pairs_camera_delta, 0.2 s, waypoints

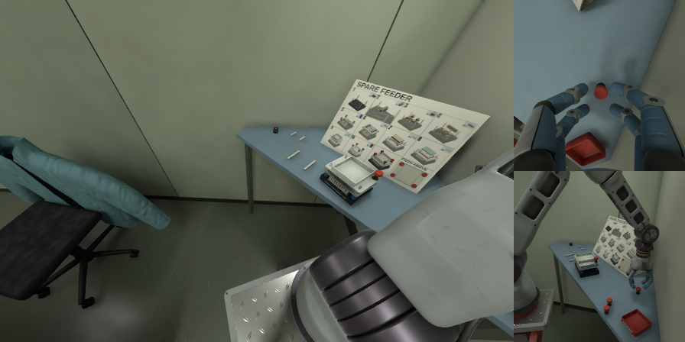R 644 136 518, 0 69 73, 99 -12 12, 31, tips 18 -23 147, 18 24 146, -18 23 146, -18 -24 147. Base. Camera 527, 0 -69 -73

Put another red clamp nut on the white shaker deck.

position x=+1 y=+1 z=+0 rotation rx=+0.1 ry=-0.1 rz=-0.3 grip=-1 thumb thumb_x=+0 thumb_y=+0 thumb_z=+0 index index_x=+0 index_y=+0 index_z=+0 middle middle_x=+0 middle_y=+0 middle_z=+0 ring ring_x=+0 ring_y=+0 ring_z=+0 | base forward=+0 left=+0 turn_left=+0.0
